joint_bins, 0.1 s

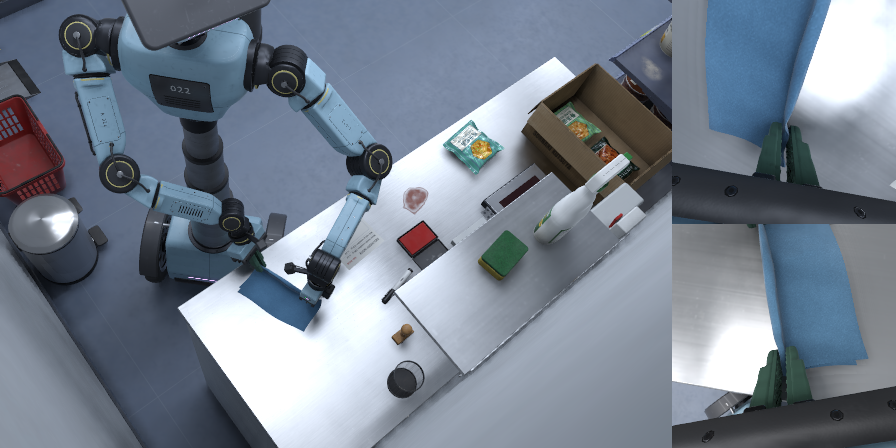R joints 55 -14 -109 67 -145 48 38, 338 229 936, 29 42 -86, 91 -41 11, 7. L joints 20 51 -37 87 -126 73 -94, 413 390 936, 9 -4 -99, -91 41 -10, 7. Torso joints 516. Camera 1000 320 2644, -44 6 -90, -11 99 12

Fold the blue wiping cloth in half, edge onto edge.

128 128 128 128 128 128 128 51 127 128 128 129 127 128 129 27 128
